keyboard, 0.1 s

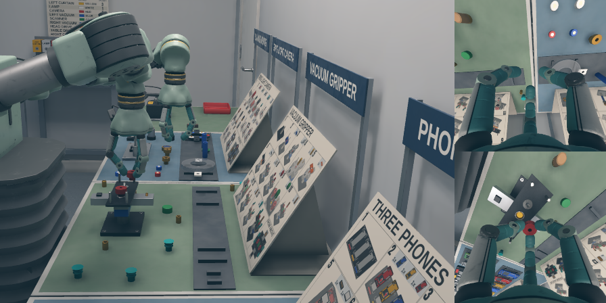R -206 385 1119, 0 100 0, 98 0 19, 20, tips 0 -19 146, 15 8 147, -15 9 146. L -138 374 1406, 0 100 0, -50 0 87, 35, tips 0 25 147, 23 -13 146, -22 -13 146. Base. Camera 523, 1 28 96, 100 -4 0

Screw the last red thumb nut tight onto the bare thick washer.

R> a5 f3 w4 q6 x15
